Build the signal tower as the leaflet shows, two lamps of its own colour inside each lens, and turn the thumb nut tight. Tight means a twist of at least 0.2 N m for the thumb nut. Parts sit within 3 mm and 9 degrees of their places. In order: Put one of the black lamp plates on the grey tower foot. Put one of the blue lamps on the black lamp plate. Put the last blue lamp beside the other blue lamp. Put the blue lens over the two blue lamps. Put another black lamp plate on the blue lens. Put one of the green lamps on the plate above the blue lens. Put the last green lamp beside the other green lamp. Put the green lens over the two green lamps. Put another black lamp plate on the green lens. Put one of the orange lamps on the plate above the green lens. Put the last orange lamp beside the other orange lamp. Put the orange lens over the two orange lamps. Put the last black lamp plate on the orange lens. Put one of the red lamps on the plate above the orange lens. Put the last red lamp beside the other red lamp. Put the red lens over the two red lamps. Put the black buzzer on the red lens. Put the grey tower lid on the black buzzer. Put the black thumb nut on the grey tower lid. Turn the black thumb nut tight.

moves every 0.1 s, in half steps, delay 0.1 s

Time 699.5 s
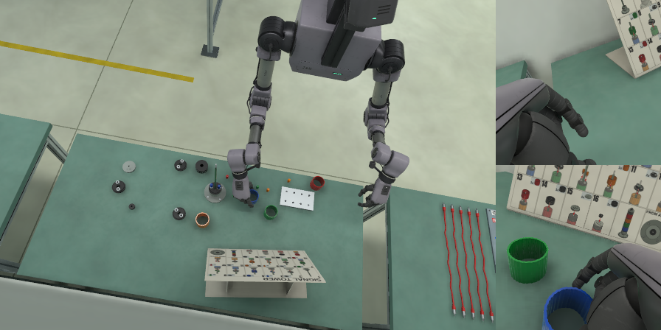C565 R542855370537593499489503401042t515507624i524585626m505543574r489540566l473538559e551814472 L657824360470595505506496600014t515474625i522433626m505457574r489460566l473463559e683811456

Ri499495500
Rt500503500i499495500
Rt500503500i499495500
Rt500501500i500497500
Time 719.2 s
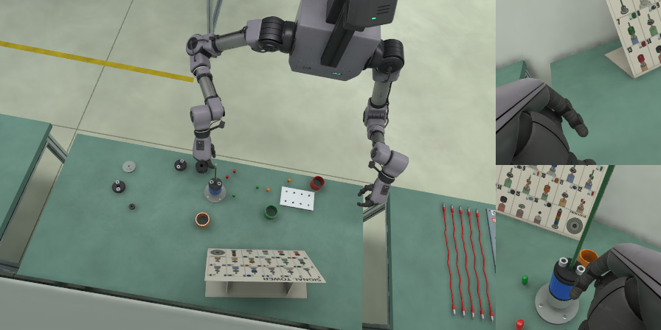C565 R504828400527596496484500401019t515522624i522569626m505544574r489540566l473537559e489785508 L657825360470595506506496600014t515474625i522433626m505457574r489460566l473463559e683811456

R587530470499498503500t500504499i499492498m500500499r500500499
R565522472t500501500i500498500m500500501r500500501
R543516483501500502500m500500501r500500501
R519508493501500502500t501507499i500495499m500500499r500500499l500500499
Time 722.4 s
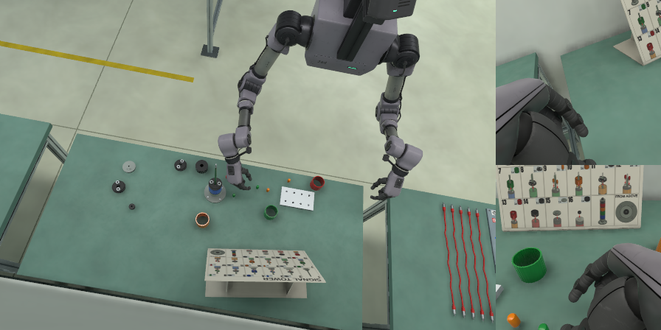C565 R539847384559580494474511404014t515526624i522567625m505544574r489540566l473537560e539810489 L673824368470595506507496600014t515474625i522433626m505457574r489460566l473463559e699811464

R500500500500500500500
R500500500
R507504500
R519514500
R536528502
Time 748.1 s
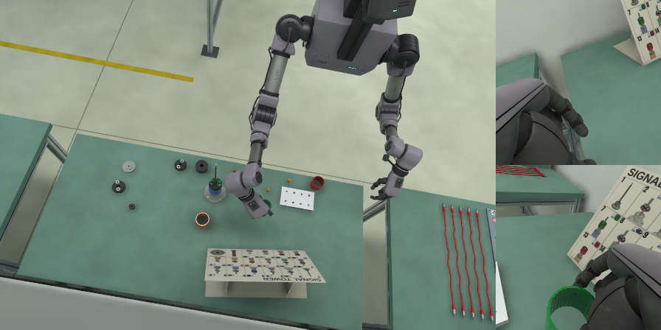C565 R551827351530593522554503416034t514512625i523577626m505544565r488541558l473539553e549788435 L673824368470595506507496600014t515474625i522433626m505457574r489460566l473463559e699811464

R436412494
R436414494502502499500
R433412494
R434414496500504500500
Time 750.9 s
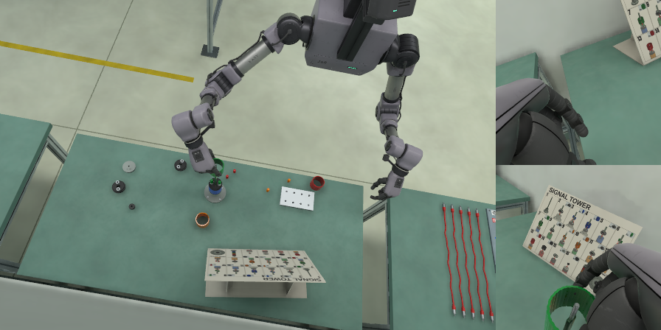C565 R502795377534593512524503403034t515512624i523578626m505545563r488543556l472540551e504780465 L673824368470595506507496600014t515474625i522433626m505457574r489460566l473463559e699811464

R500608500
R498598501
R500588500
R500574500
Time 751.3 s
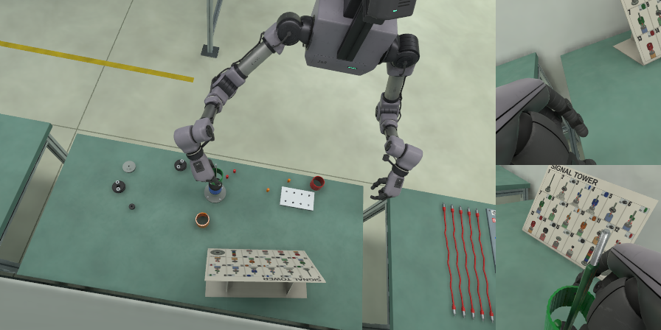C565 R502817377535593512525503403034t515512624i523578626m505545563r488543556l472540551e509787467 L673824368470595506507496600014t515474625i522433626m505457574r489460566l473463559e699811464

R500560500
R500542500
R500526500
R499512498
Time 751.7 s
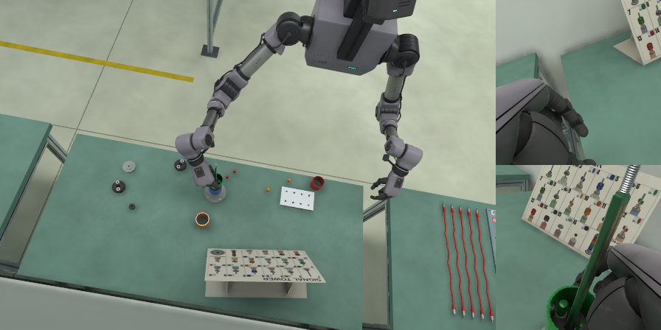C565 R502826377535593512525503403034t515512624i523578626m505545563r488543556l472540551e512790467 L673824368470595506507496600014t515474625i522433626m505457574r489460566l473463559e699811464

hold
Rt502518498i498482496
R501502502
Rt501513499i499486498
Rt501505500i500496500
R501500502t501500500i500501500
hold
Rt500499500i500501500
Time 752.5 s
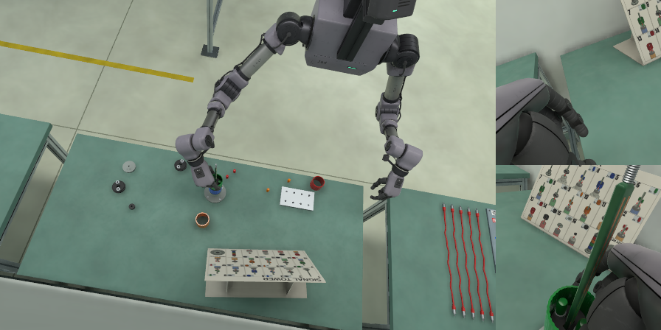C565 R502827377534593511524503403036t515511624i523579626m505545563r488543556l472540551e512790467 L673824368470595506507496600014t515474625i522433626m505457574r489460566l473463559e699811464

R500500500
R497496499t500497500i500503500
R492484498t500494500i501508500m500499503r500499503l500499502
R482472494t500492500i501509500m500499507r500498506l500499504
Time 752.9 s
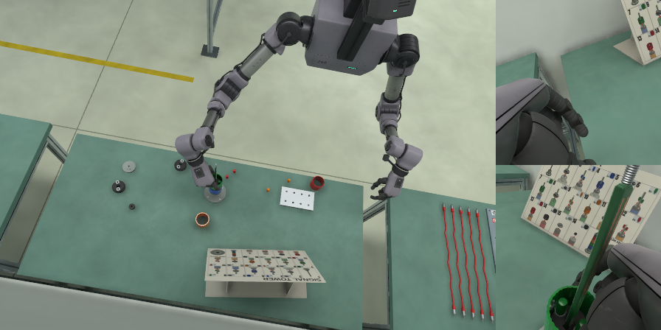C565 R501826377534593512525503403040t515509624i524582626m505545563r488543556l472540551e512790467 L673824368470595506507496600014t515474625i522433626m505457574r489460566l473463559e699811464

R460468484t500495500m500498507r500497507l500499504
R441472480500504500500t500499500m500500506r500499506l500499504
R438486493500512500500m500500504r500500504l500499504
R444502513500524500500m500501503l500499503
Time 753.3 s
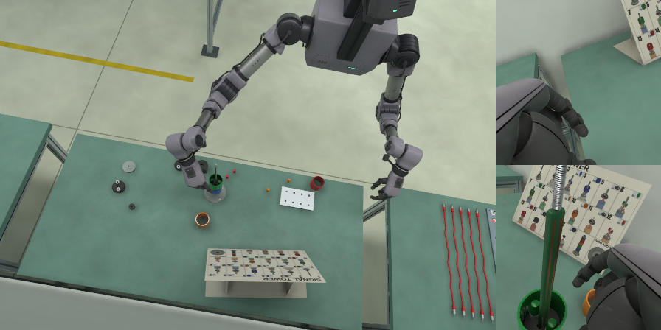C565 R490820374535593510521503402048t515503624i524590626m505543572r489540564l473539557e509783462 L673824368470595505507496600014t515474625i522433626m505457574r489460566l473463559e699811464

R458516530500532500500l500499502
R468524540500536500500m500500501r500500501
R473524544500538500500
R475524543500538500500
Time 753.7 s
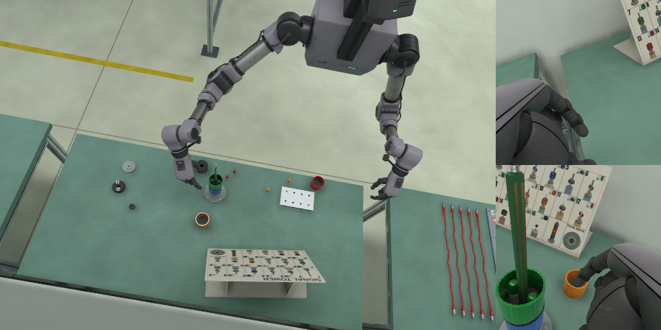C565 R483824381536593503499503400048t515503624i524590626m505543574r489540566l473538559e505784472 L673824368470595506507496600014t515474625i522433626m505457574r489460566l473463559e699811464

R472524543500538500500
R474524542498538501500
R472524543497538499500
R475524543499536498500
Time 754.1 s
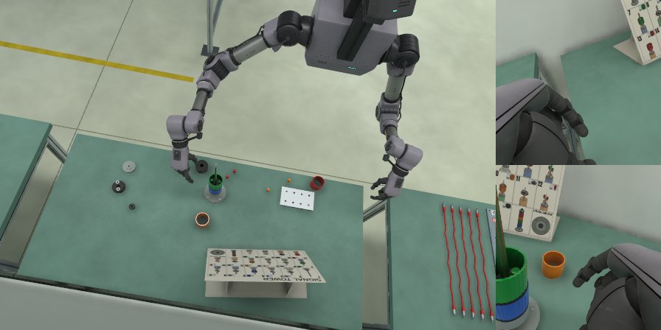C565 R477829391535593490467503406048t515503624i524590626m505543574r489540566l473538559e499782494 L673824368470595506507496600014t515474625i522433626m505457574r489460566l473463559e699811464

R474522542500536500500
R474522542500538500500
R475524543500538500500
R475524543500538500500
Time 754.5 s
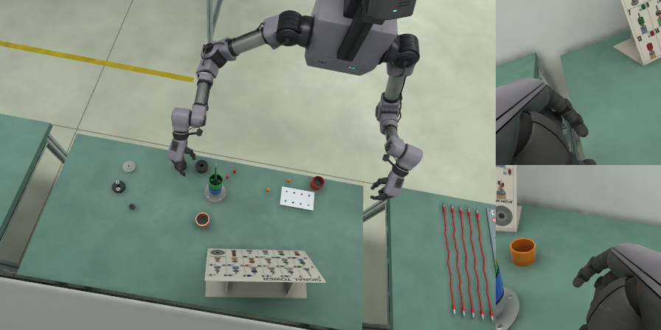C565 R471834399531593481443503418048t515503624i524590626m505543574r489540566l473538559e497779506 L673824368470595506507496600014t515474625i522433626m505457574r489460566l473463559e699811464

R474524542500538500500
R476524541499538498500
R474524542499538498500
R474524542500538500500
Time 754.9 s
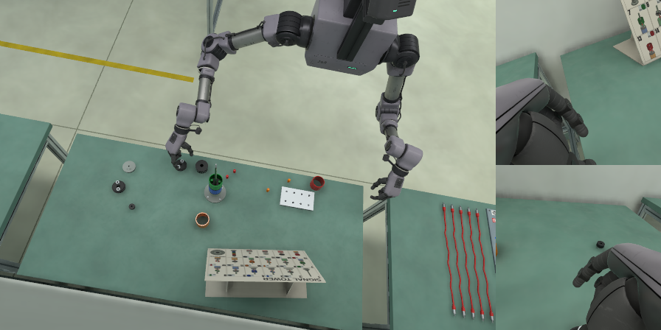C565 R465839408525593473422503437048t515503624i524590626m505543574r489540566l473538559e498777514 L673824368470595506507496600014t515474625i522433626m505457574r489460566l473463559e699811464

R474524542500538500500
R477524542500538500500
R477524542500538500500
R476522538500536500500
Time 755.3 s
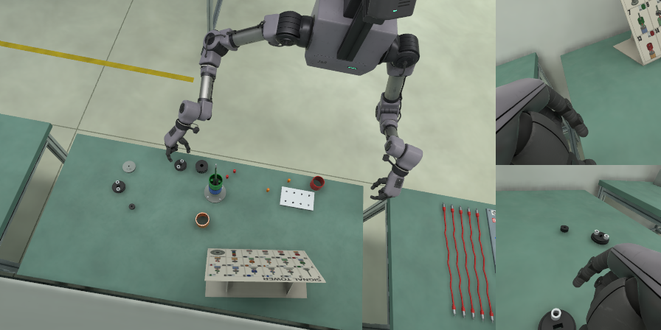C565 R459844417517593467408503462048t515503624i524590626m505543574r489540566l473538559e500778518 L673824368470595506507496600014t515474625i522433626m505457574r489460566l473463559e699811464

R480518529500528500500
R486512520500518500500
R495506510500508500500
hold
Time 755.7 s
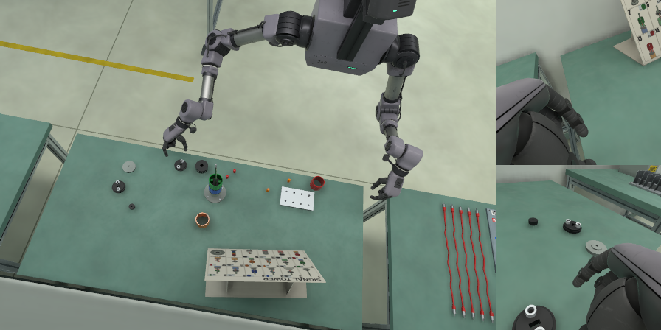C565 R456847421512593464403503475048t515503624i524590626m505543574r489540566l473538559e501779520 L673824368470595506507496600014t515474625i522433626m505457574r489460566l473463559e699811464

hold
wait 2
R503512489
R508528474
R516550460500502500500
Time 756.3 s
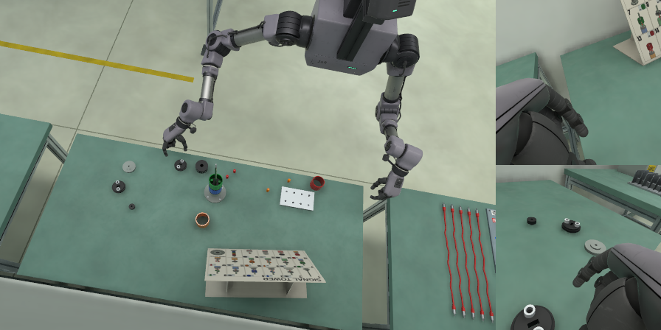C565 R456848420512593464403503475048t515503624i524590626m505543574r489540566l473538559e505784517 L673825368470595506507496600014t515474625i522433626m505457574r489460566l473463559e699811464

R519562451
R517556462
R508542479
R501522495
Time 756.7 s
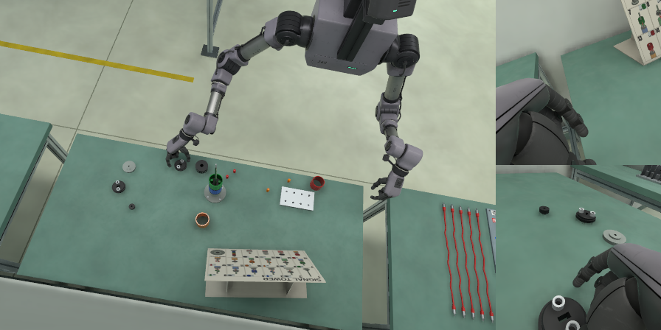C565 R460860411512593465403503476048t515503624i524590626m505543574r489540566l473538559e516798505 L673824368470595506507496600014t515474625i522433626m505457574r489460566l473463559e699811464

hold
hold
Rt499504500i500498500
Rt500509500i500492500m500500498r500500498l500500499
Rt500517500i499485500m500500497r500500497l500500497
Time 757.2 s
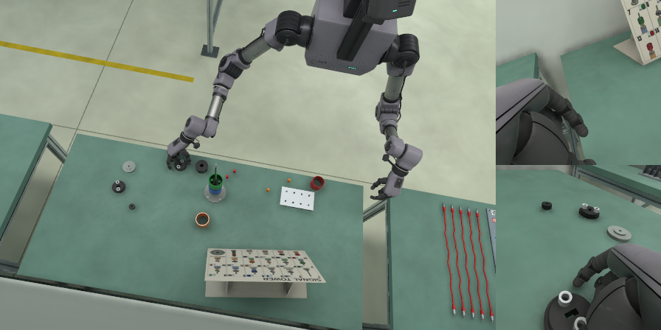C565 R459861411512593464403503476049t516503624i524589626m505543574r489540566l473538559e516798505 L673824368470595506507496600014t515474625i522433626m505457574r489460566l473463559e699811464

R499500503t500524499i498478498m500500497r500500497
R499486503t500524497i498479496m500500497r500500497l500500498
R501466502500498500500t500524496i498480495m500500497r500500497l500500498
R505438492500488500500t503523496m500500497r500500497l500500498
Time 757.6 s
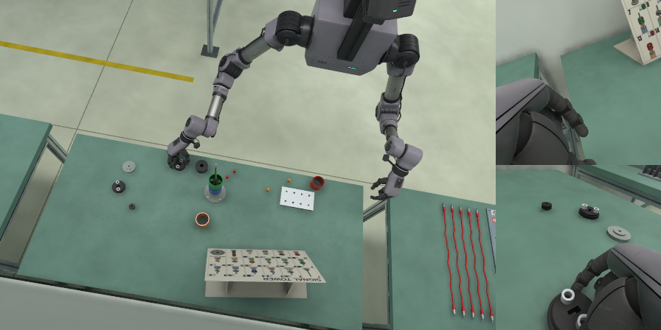C565 R460860411512593465403503476033t514513625i523579626m505543570r489540562l473538556e516797506 L673824368470595506507496600014t515474625i522433626m505457574r489460566l473463559e699811464

R508420483500478500500t504521497i498479496m500500497r500500497l500500498
R515426475500470500500t505521497m500500497r500501497l500501498
R520440471500464500500m500500497r500501497l500501498
R522446468500462500500
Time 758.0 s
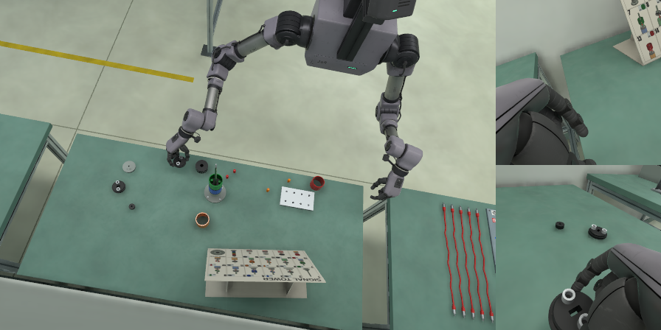C565 R462844407517593467408503460033t514514625i523579625m505543566r488541558l473538553e505787510 L673824368470595506507496600014t515474625i522433626m505457574r489460566l473463559e699811464

R521446469500460500500m500501498r500501498l500501498
R521446469499460498500
R521444469499462498500
R521446469500464500500
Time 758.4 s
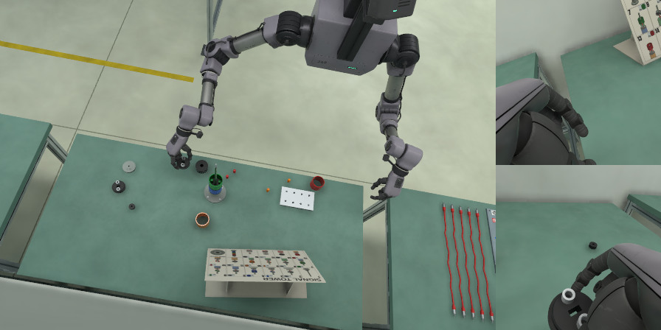C565 R468833401526593473424503435033t515514625i523579625m505544564r488542556l472539551e498779508 L673824368470595506507496600014t515474625i522433626m505457574r489460566l473463559e699811464

R522446468500462500500
R521448469500462500500
R521448469500462500500
R521448469500462500500
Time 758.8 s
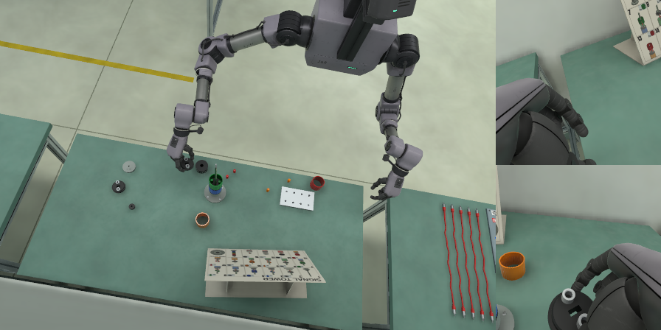C565 R473822394532593481445502417033t515514625i523579625m505544564r488542556l472539551e493774502 L673824368470595506507496600014t515474625i522433626m505457574r489460566l473463559e699811464

R522448468502462499500t505522496m500501499r500501500l500501500
R522446468502460499500
R521446466499460498500
R521446466499462498500
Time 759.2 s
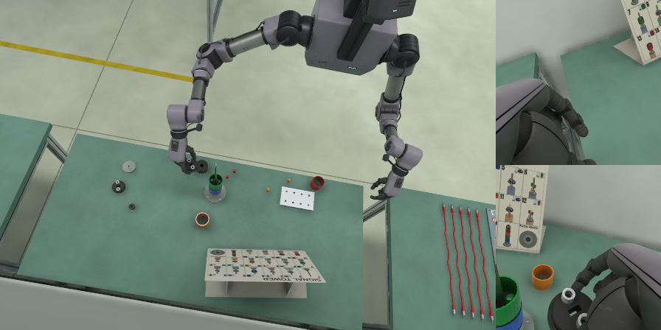C565 R477810388536593492471503404034t516514625i523579626m505545563r488543556l472540551e493774491 L673824368470595506507496600014t515474625i522433626m505457574r489460566l473463559e699811464

R522448468500462500500
R524448467500462500500
R524448467500462500500
R524448467500462500500
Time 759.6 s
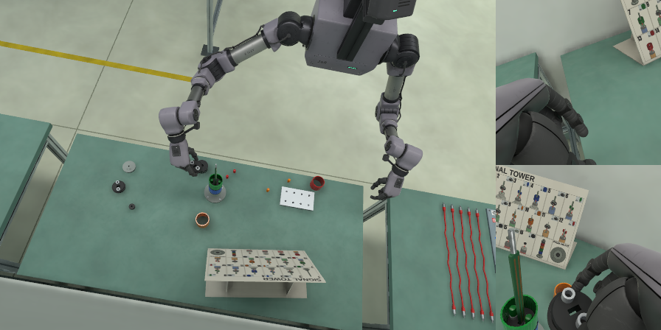C565 R482801382537593500495503400034t517514625i523579626m505545563r488543556l472540551e496775478 L673824368470595506507496600014t515474625i522433626m505457574r489460566l473463559e699811464

R522448468501462502500
R524448469501462502500
R524448469500464500500
R522448468502464499500
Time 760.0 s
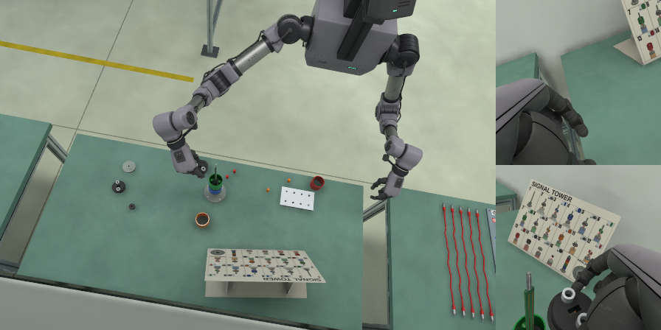C565 R488788375535593512527502404034t517514625i523579626m505545563r488543556l472540551e503770454 L673824368470595506507496600014t515474625i522433626m505457574r489460566l473463559e699811464

R522450468503464501500t502521496
R518460475501472502500
R512474486500482500500
R507488496500490500500
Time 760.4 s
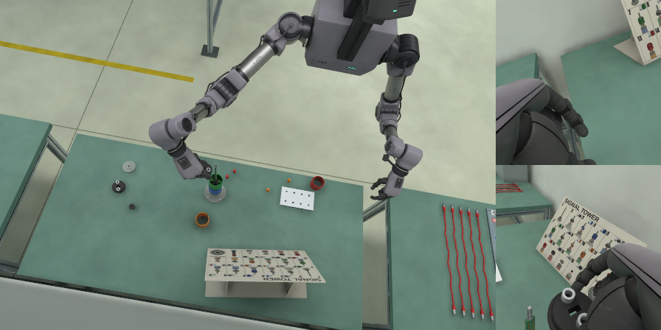C565 R492779369531593520548503412034t516514624i523579626m505545563r488543556l472540551e508760439 L673824368470595506507496600014t515474625i522433626m505457574r489460566l473463559e699811464

hold
hold
hold
R510500508
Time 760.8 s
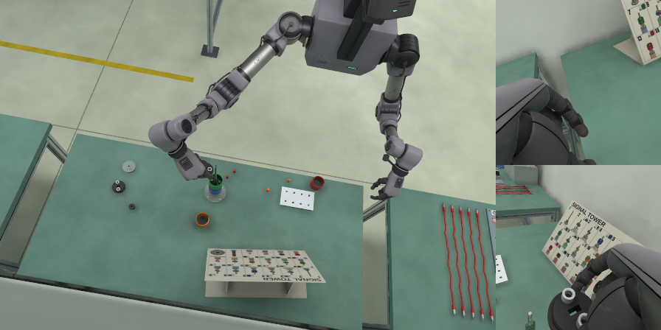C565 R492778369531593521551503414034t516514624i523579626m505545563r488543556l472540551e509759439 L673824368470595506507496600014t515474625i522433626m505457574r489460566l473463559e699811464

R521500520501502502500
R534502533
R543502540499502503500
R535510530
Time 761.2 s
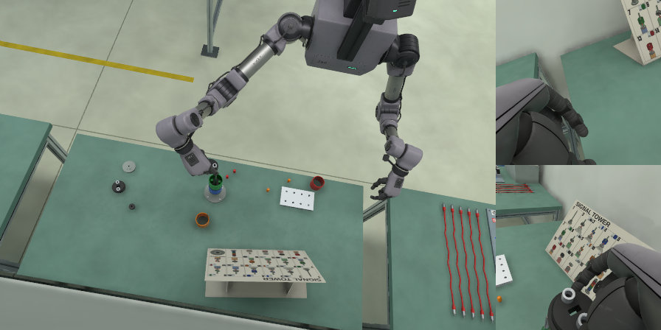C565 R499778375529593521550504413034t516514624i523579626m505545563r488543556l472540551e506768448 L673824368470595506507496600014t515474625i522433626m505457574r489460566l473463559e699811464

R521516520
R509512506
hold
R500500500
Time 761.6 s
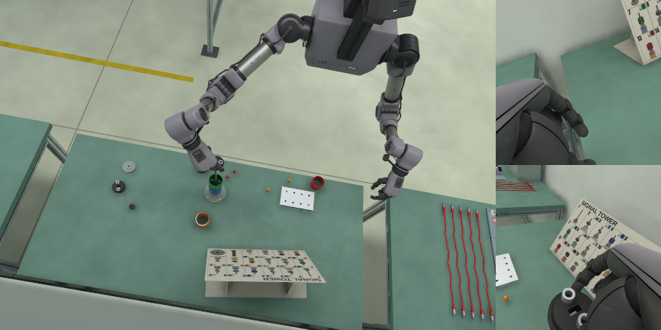C565 R502780378529593521550504413034t516514624i523579626m505545563r488543556l472540551e505771452 L673824368470595506507496600014t515474625i522433626m505457574r489460566l473463559e699811464

hold
hold
R498506501
R497512499
R500514500
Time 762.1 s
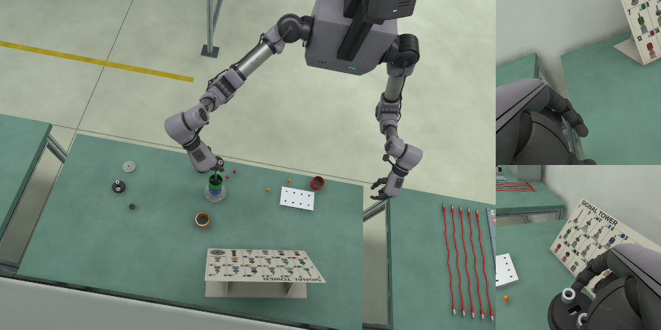C565 R502781378529593521549504413034t516514624i523579626m505545563r488543556l472540551e505772452 L673824368470595506507496600014t515474625i522433626m505457574r489460566l473463559e699811464

R500512500
R500508500
hold
hold
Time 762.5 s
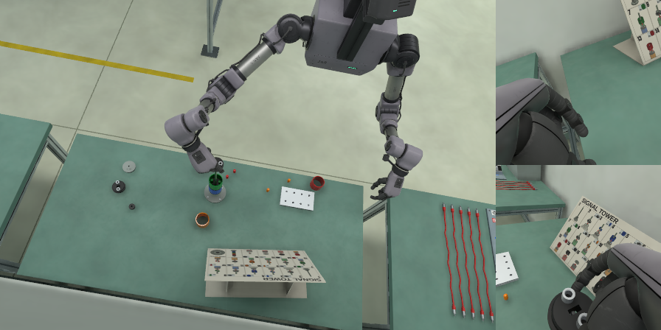C565 R502783378529593521549504413034t516514624i523579626m505545563r488543556l472540551e506773453 L673824368470595506507496600014t515474625i522433626m505457574r489460566l473463559e699811464

hold
R500514500
R500526500t504521497
R500532500
R500530500
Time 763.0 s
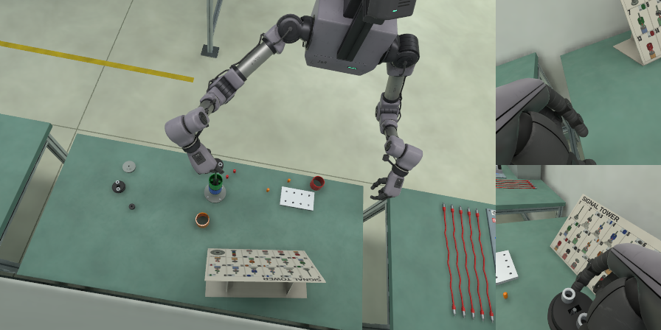C565 R502787378529593521550504413034t516514624i523579626m505545563r488543556l472540551e506774454 L673824368470595506507496600014t515474625i522433626m505457574r489460566l473463559e699811464

R500534500
R500544500
R500566500
R500586500
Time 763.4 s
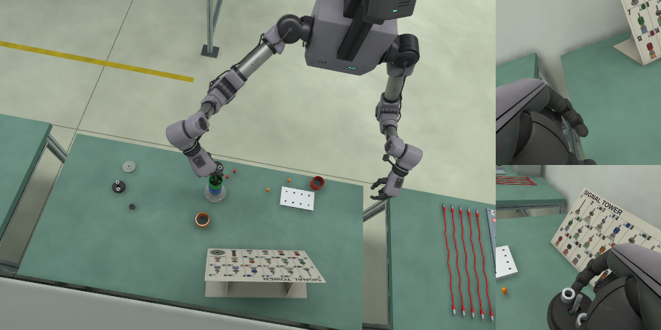C565 R502794378529593521550504413034t517513624i523579626m505545563r488543556l472540551e507777455 L673824368470595506507496600014t515474625i522433626m505457574r489460566l473463559e699811464

R500598500
R500592500
R501576502
R500552500
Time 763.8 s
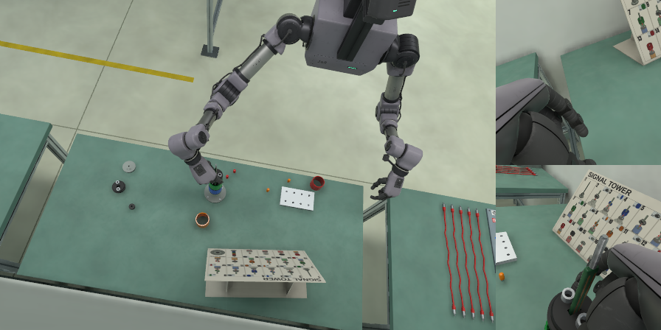C565 R502815378530593521550504413034t517514624i523579626m505545563r488543556l472540551e512783457 L673824368470595506507496600014t515474625i522433626m505457574r489460566l473463559e699811464

R500536500
R500524500
R500512500
hold
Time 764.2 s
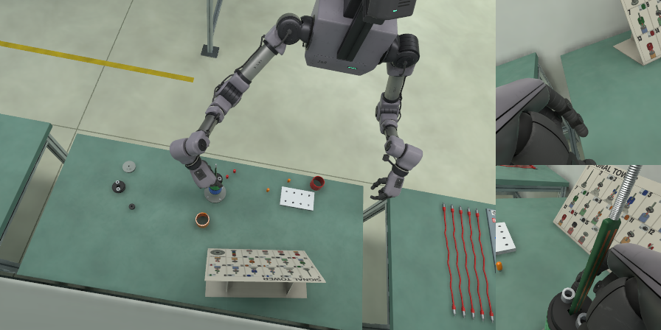C565 R502822378529593521550504413034t517513624i523579626m505545563r488543556l472540551e513785457 L673824368470595506507496600014t515474625i522433626m505457574r489460566l473463559e699811464

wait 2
Rt501511499i499489499
R500500500t500501500i500500501
Rt500499500i500501500
hold
R501500502t500499500i500500499
R500496500i500501500
R493484497t500495500i500505500m500500501
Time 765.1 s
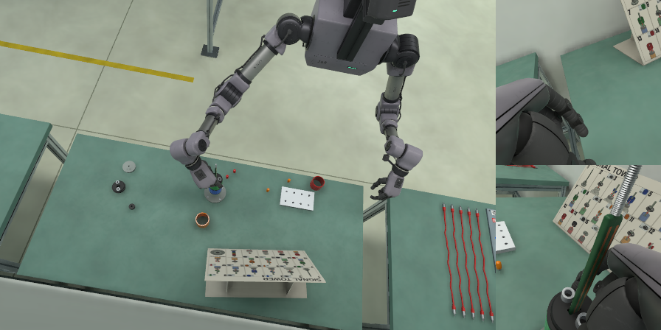C565 R502822378529593521550504413037t517511625i524582625m505545563r488543556l472540551e513785457 L673824368470595506507496600014t515474625i522433626m505457574r489460566l473463559e699811464

R484472489t499492500i501508500m500499505r500498505l500499504
R467468476m500499506r500499505l501497505
R452470464t498496500i500503500m500500506r500499505l501498506
R453478465m500500506r500499505l500499504
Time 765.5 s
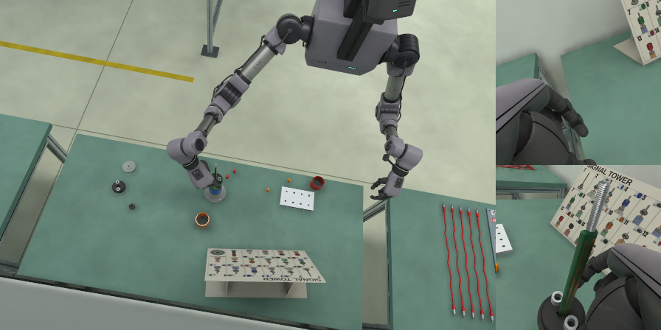C565 R497817374529593521549504413048t516504625i524589625m505544568r488542560l473538555e512777449 L673824368470595506507496600014t515474625i522433626m505457574r489460566l473463559e699811464

R466486474m500499505r500499505l500500503
R483494487r500499504
Rl500500501
Rm500500501
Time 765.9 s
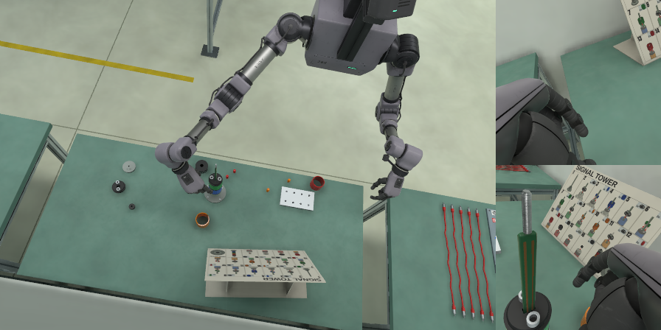C565 R490814370530593521550504413048t515503625i524589626m505543573r489540566l473538559e513769441 L673824368470595506507496600014t515474625i522433626m505457574r489460566l473463559e699811464

hold
R502500499i500498500
R515498491t500504500i499495500
R536496478501502497500t500507500i499491500
